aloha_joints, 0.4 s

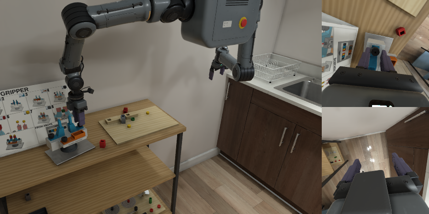R joints -14 -4 24 113 19 -80 -43, 350 -446 164, 24 -21 -95, -3 -98 21, 94. L joints 40 85 -87 91 -43 -5 -164, 273 570 134, 0 0 -100, -98 -20 0, 32. Torso joints 775. Base. Camera -788 855 775, 72 -52 -47, -57 -82 4
[0.693, 1.476, -1.522, 1.596, -0.745, -0.090, -2.860, 0.34, -0.249, -0.071, 0.415, 1.968, 0.335, -1.398, -0.753, 1.00, 0.775, 0.000, 0.000, 0.000]

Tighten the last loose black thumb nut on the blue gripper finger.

[0.652, 1.482, -1.471, 1.603, -0.754, -0.093, -2.160, 0.34, -0.249, -0.071, 0.415, 1.968, 0.335, -1.398, -0.753, 1.00, 0.775, 0.000, 0.000, 0.000]
